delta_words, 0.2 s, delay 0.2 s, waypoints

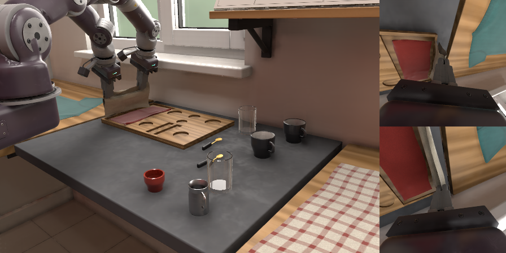R -187 265 1192, -22 92 31, -69 -37 62, 2. L -284 263 1083, -13 90 41, -70 -38 61, 2. Base. Camera 1161, -1 34 94, 100 4 0

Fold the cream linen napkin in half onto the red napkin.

R right 5 down 5 near 5 tipaway 0 open 2 L right 5 down 6 near 4 tipaway 0 close 2 B500500500
